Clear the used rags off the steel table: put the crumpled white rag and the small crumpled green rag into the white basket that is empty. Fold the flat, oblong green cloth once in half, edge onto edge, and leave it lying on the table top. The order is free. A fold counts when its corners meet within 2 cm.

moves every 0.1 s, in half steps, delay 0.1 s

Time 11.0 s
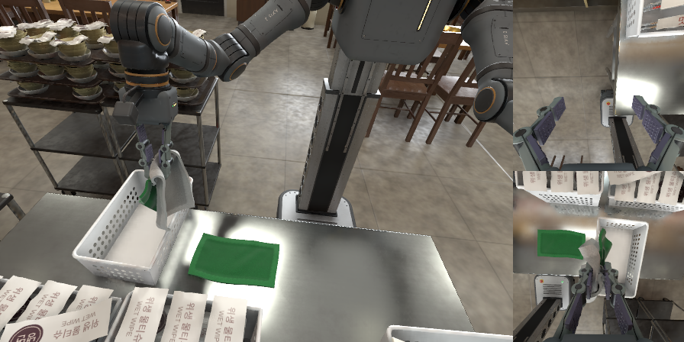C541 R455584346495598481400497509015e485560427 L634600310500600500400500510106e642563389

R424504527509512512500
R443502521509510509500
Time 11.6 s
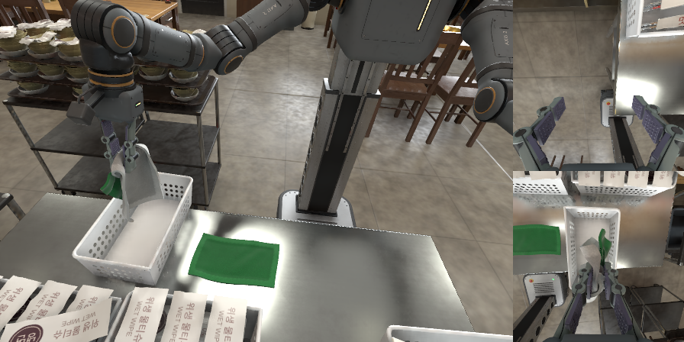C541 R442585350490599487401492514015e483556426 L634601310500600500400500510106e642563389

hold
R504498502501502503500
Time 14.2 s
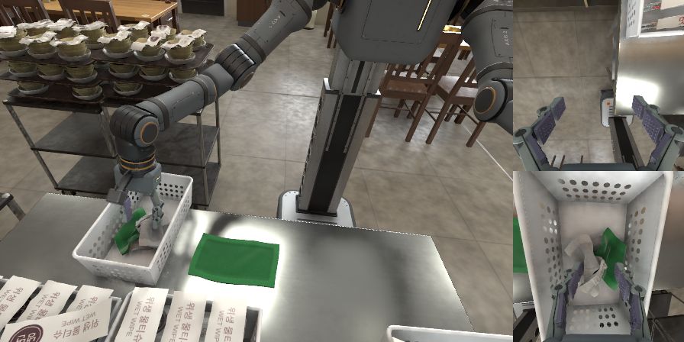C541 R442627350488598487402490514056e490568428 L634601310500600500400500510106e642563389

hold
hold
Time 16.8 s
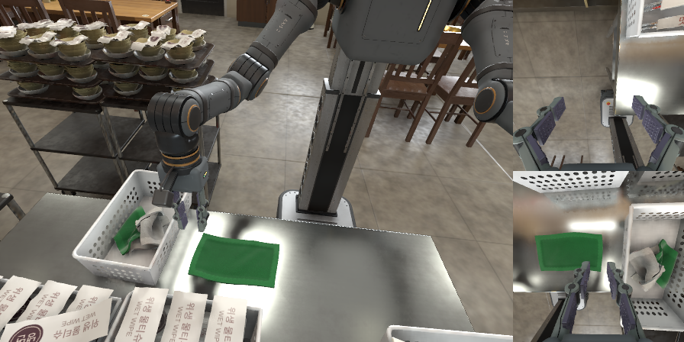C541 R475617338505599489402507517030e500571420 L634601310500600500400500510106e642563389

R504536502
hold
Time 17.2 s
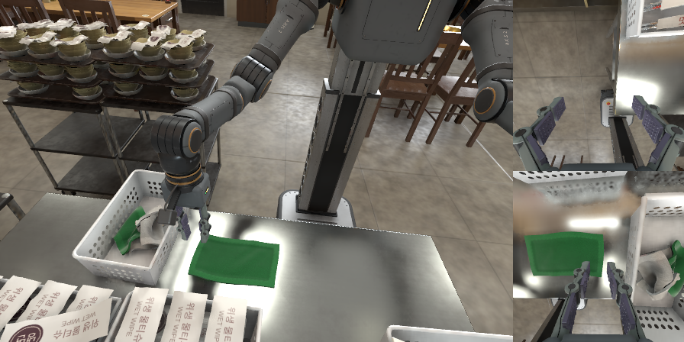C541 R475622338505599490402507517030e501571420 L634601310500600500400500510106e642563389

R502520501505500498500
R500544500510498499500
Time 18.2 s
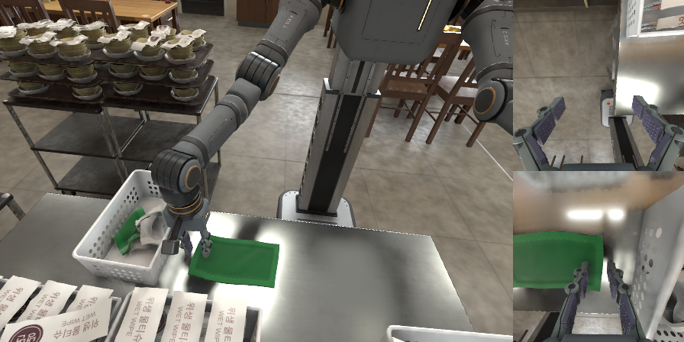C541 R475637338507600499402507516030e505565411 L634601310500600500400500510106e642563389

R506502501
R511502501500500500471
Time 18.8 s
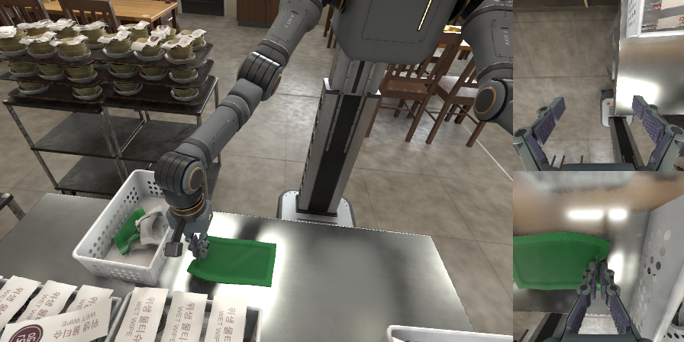C541 R477638337507600499402507516004e506566411 L634601310500600500400500510106e642563389

hold
hold
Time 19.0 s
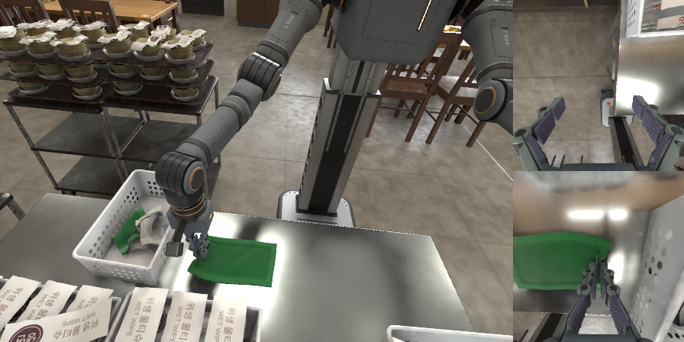C541 R477638337507600499402507516004e506566411 L634601310500600500400500510106e642563389

R511488504500500504500
R519472503501500507500
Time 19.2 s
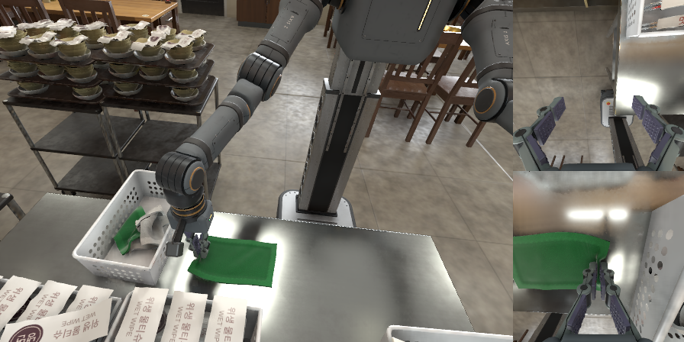C541 R477637337507600499402507516004e506566411 L634601310500600500400500510106e642563389

R530454503502500513500
R536444501503500515500
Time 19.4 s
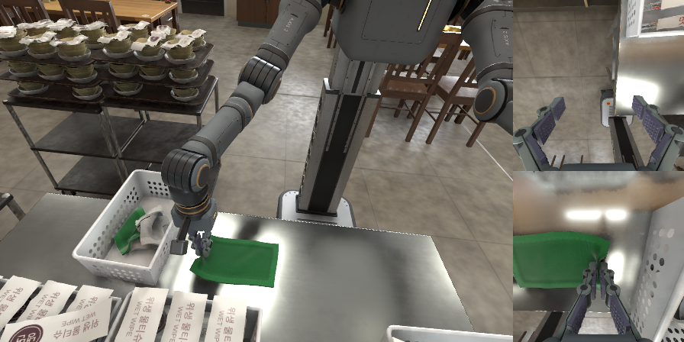C541 R479634337503600499401503516004e507570414 L634601310500600500400500510106e642563389

R548444499504500518500
R554452497505502521500
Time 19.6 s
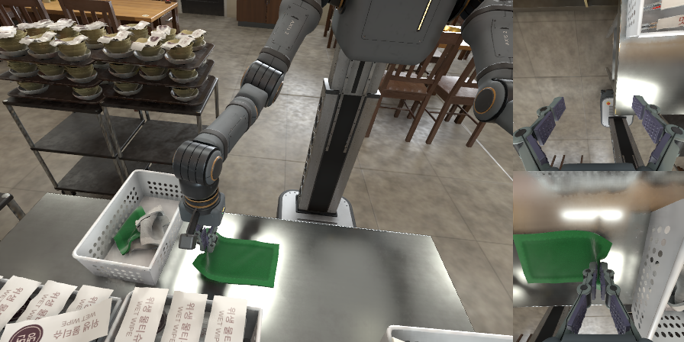C541 R483629337498600500401498516004e510572415 L634600310500600500400500510106e642563389

R562468495504502525500
R566482492505502528500
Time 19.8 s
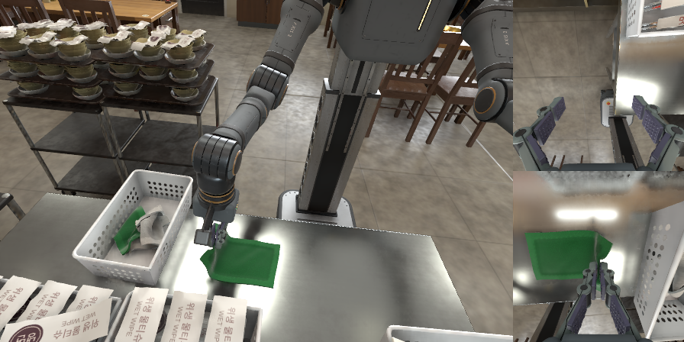C541 R489625336490600501402490517004e514575415 L634601310500600500400500510106e642563389

R569498494506500531500
R569508494506500531500
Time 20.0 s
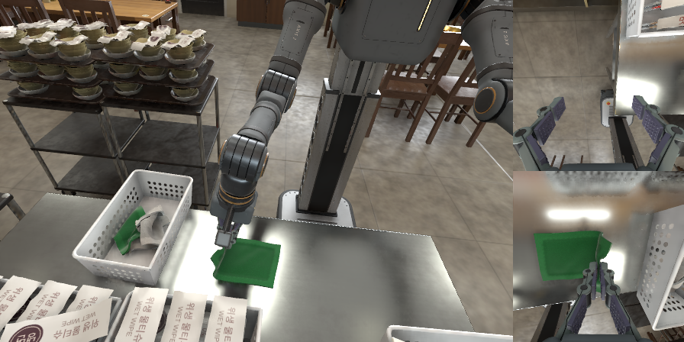C541 R495625335481598503403481517004e521577414 L634601310500600500400500510106e642563389

R565520494504500530500
R563526493504500525500
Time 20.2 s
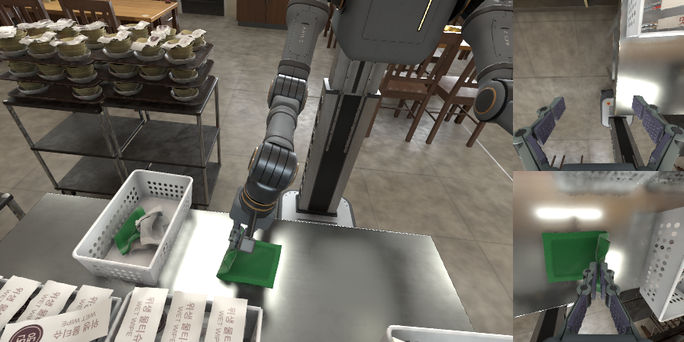C541 R501627335472596505406471516004e529578413 L634601310500600500400500510106e641563389

R560532494504500523500
R558530493503500520500
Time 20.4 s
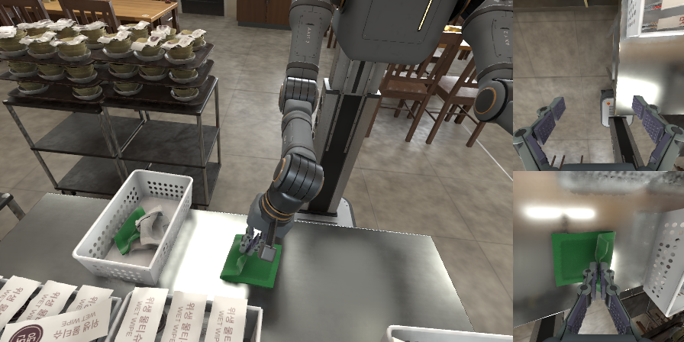C541 R507630334465593506408464516004e535578412 L634601310500600500400500510106e642563389

R550524496501500514500
R542514498501500510500
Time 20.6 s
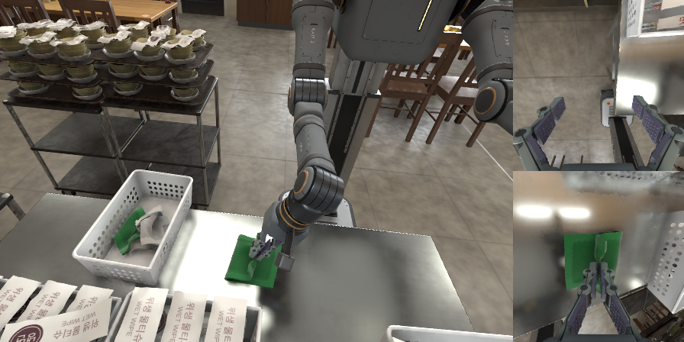C541 R512632333460591507410459515004e539577411 L634601310500600500400500510106e642563389

R525506500
hold
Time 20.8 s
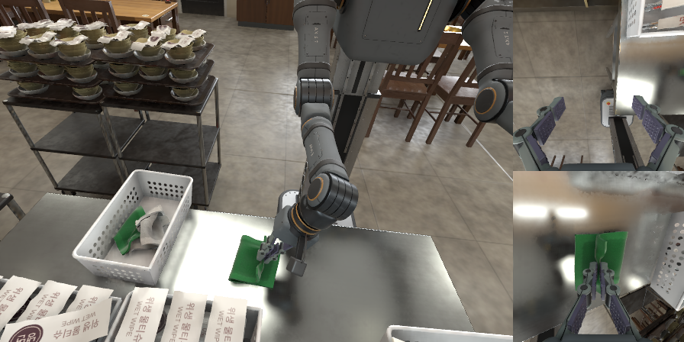C541 R515633333458590507411457515004e542576410 L634601310500600500400500510106e642563389

hold
hold
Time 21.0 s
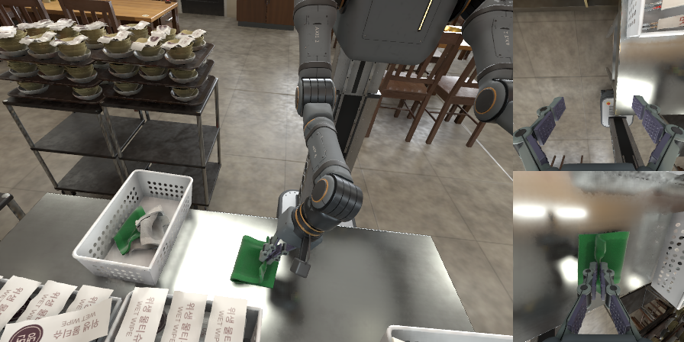C541 R515634332458591507411458515004e542576410 L634601310500600500400500510106e642563389

hold
hold
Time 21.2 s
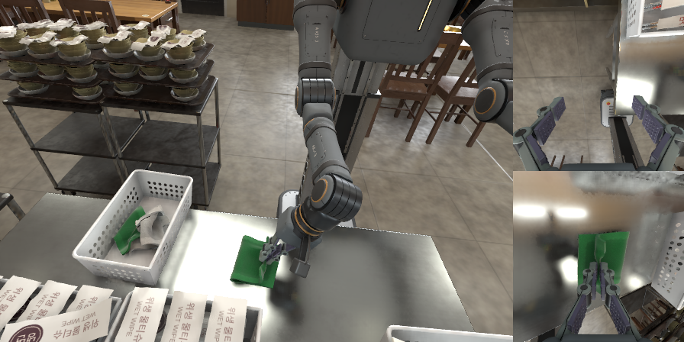C541 R515634332458591507411458515004e542576410 L634601310500600500400500510106e642563389

R498500504
hold
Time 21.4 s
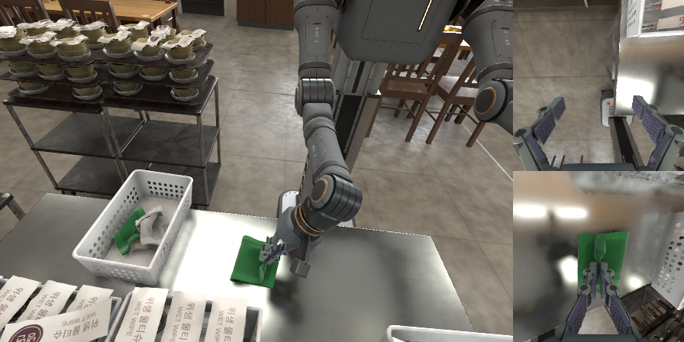C541 R515634332458591507411458515004e541576410 L634601310500600500400500510106e642563389

hold
hold
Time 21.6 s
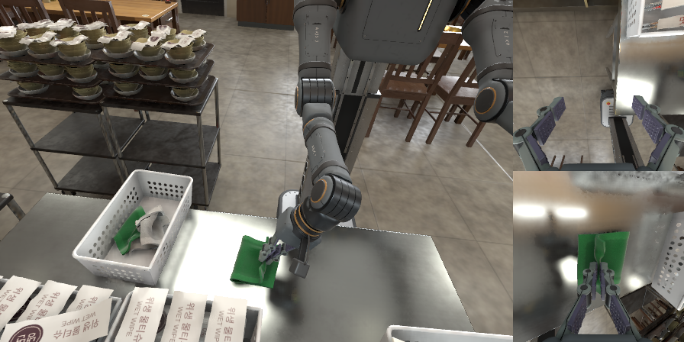C541 R515634333458591508411458515004e541576410 L634601310500600500400500510106e642563389

R512496500
R523494496499500502514
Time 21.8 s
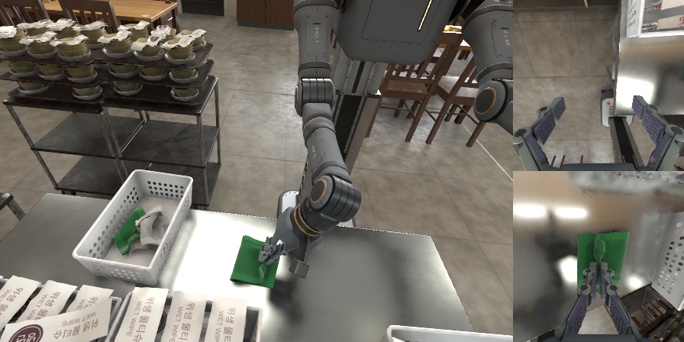C541 R515634332458591508411458515004e542576410 L634601310500600500400500510106e642563389

R523494496
R512494500
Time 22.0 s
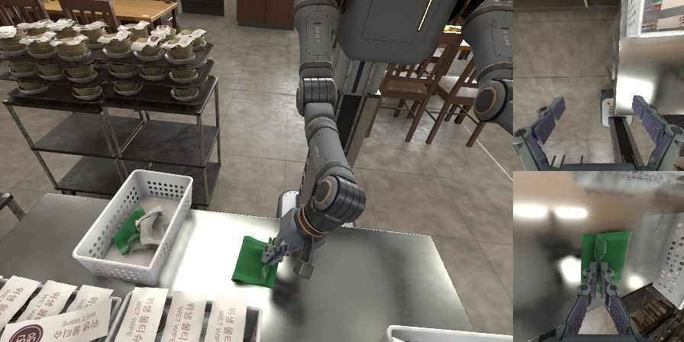C541 R518634332458590507411457515006e543576409 L634601310500600500400500510106e642563389

hold
R499496502
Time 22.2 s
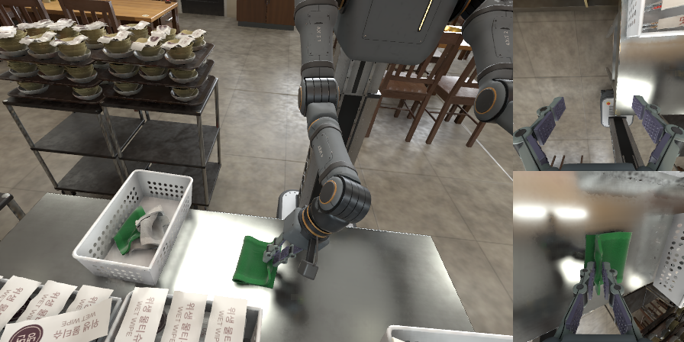C541 R518633332458590507411457515018e543576409 L634601310500600500400500510106e642563389

hold
R501496503498500499512
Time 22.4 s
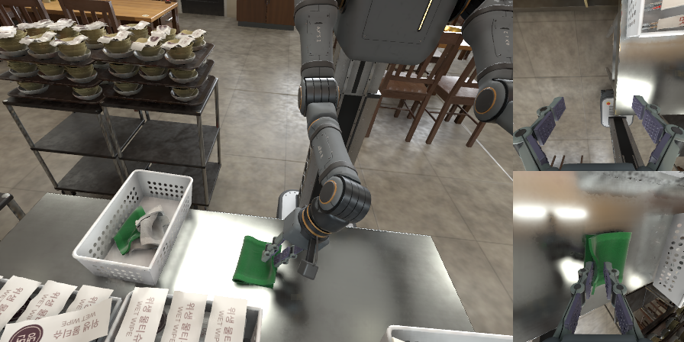C541 R518633331458590507411457515018e543575409 L634601310500600500400500510106e642563389

R503496504
R507490504500500500509
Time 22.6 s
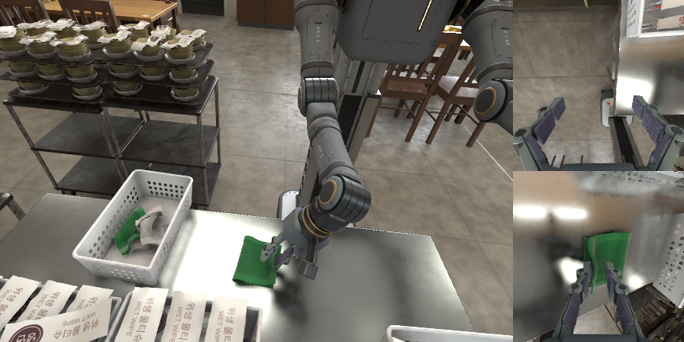C541 R518633332458591507411457516030e543576410 L634601310500600500400500510106e642563389

R513476500501500498500
R519458499500500496503
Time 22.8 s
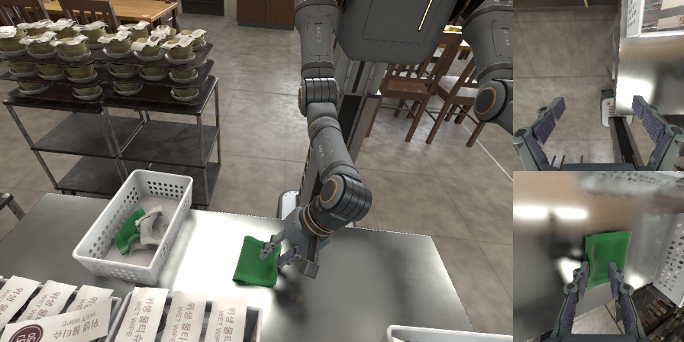C541 R519632332458591507411458515032e544576409 L634601310500600500400500510106e642563389

R523436499497500494500
R524422502496500491500
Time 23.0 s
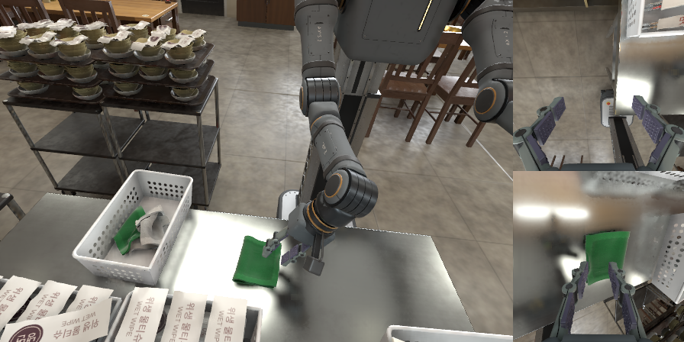C541 R521627331460591506410460516035e545576409 L634601310500600500400500510106e642563389

R520420504487498486500
R513424505476496482504
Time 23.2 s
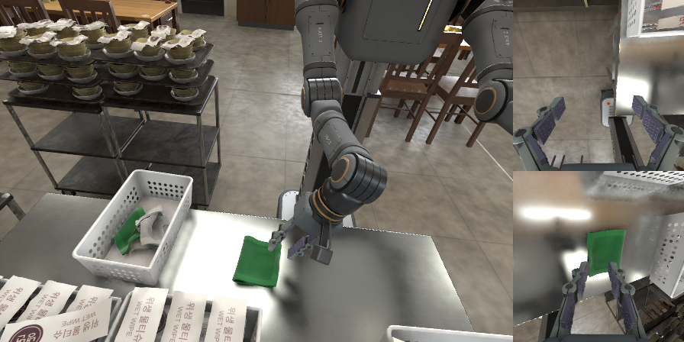C541 R523619331464593503408464516035e546576410 L634601310500600500400500510106e642563389

R508430507469494478500
R503430506469494478500
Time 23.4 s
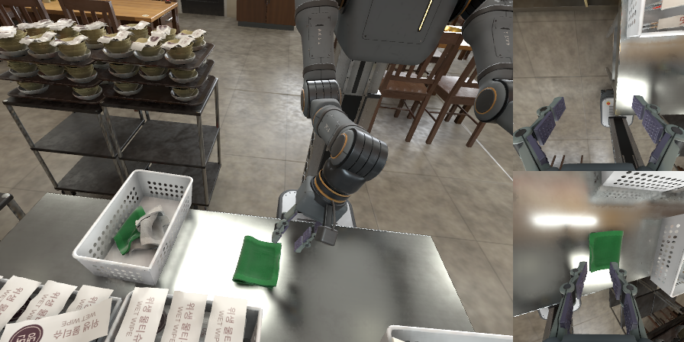C541 R524612331470595493406472518039e545580414 L634601310500600500400500510106e642563389

R501436507473494483500
R500448504478496486500
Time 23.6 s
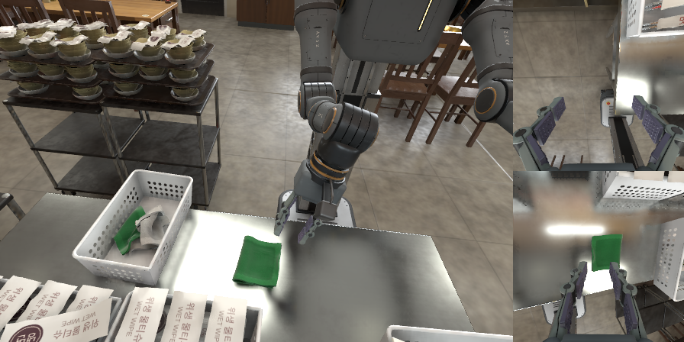C541 R525606332476596483404479518039e544582417 L634601310500600500400500510106e642563389

R500468504487498491500
hold
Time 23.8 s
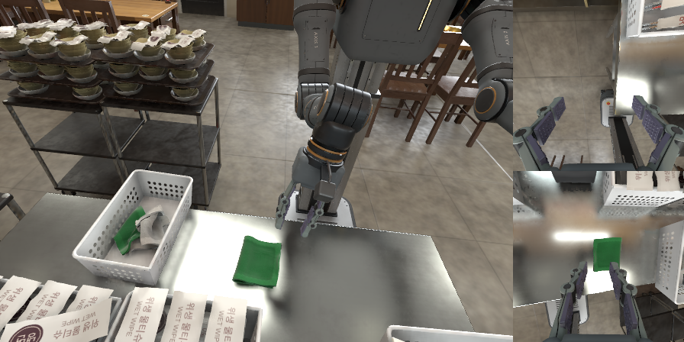C541 R525602332480595478403484519039e542583418 L634601310500600500400500510106e642563389

R501496503
hold
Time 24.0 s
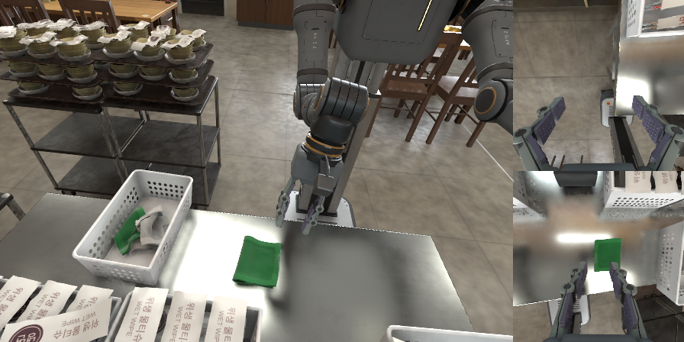C541 R525602332481595478403485519039e542583418 L634601310500600500400500510106e642563389

hold
hold
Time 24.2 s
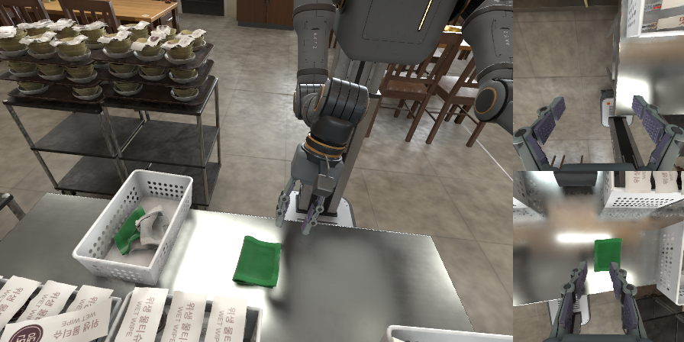C541 R525602332480596478403485519039e542583418 L634601310500600500400500510106e642563389

hold
hold
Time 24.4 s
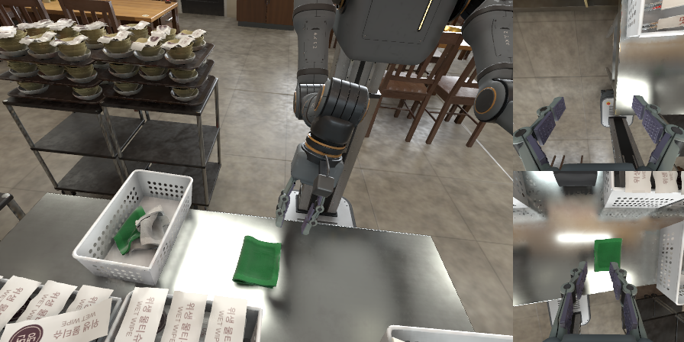C541 R525602332480596478403484519039e542583418 L634601310500600500400500510106e642563389

hold
hold
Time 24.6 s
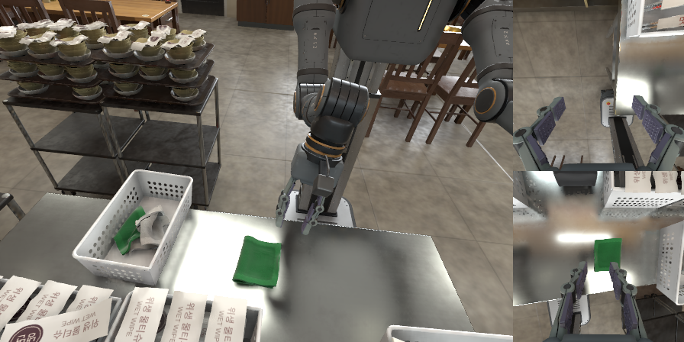C541 R525602332480596478403484519039e542583418 L634601310500600500400500510106e642563389

hold
hold
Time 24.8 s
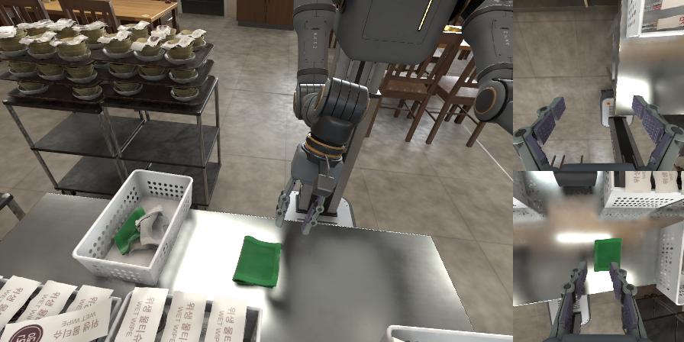C541 R525602332480596478403484519039e542583418 L634601310500600500400500510106e642563389

hold
hold
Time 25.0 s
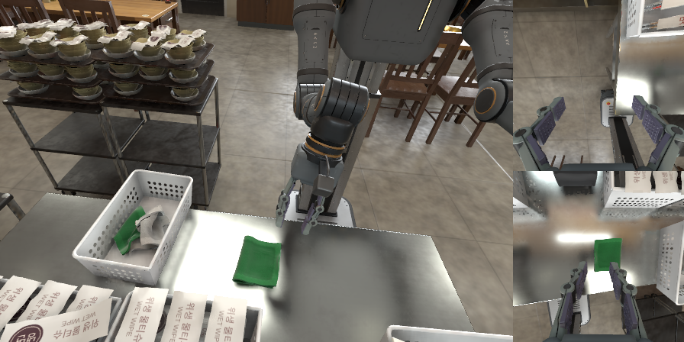C541 R525602332480596478403484519039e542583418 L634601310500600500400500510106e642563389

hold
hold
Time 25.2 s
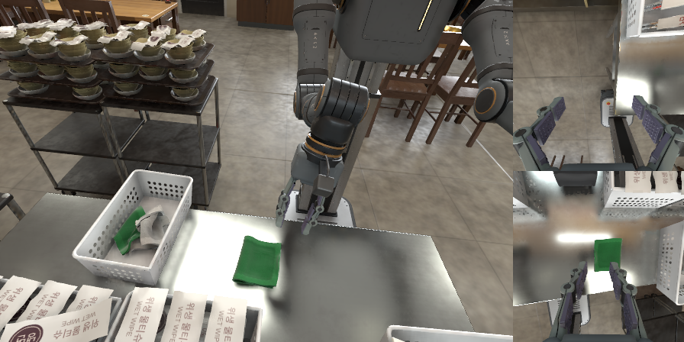C541 R525602332480596478403484519039e542583418 L634601310500600500400500510106e642563389

hold
hold
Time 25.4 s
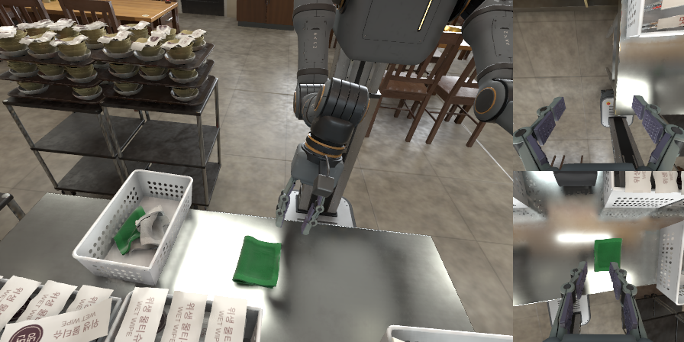C541 R525602332480596478403484519039e542583418 L634601310500600500400500510106e642563389

done
